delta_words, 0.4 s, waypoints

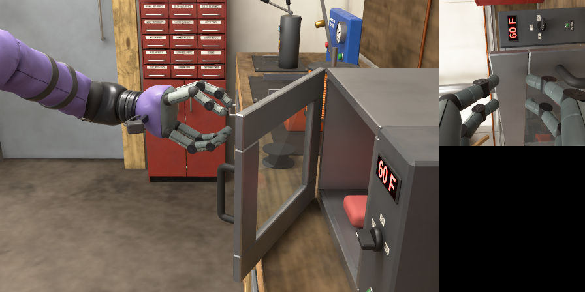R 4 266 776, 95 4 -30, -3 100 4, 33, tips 18 -23 147, 18 26 147, -18 26 147, -18 -26 147. Camera 1456, 0 37 93, 100 0 0

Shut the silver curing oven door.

R right 5 down 4 away 5 tipnear 2 ccw 2 tipright 2 close 15t500501500i500496500m500496500r500504500
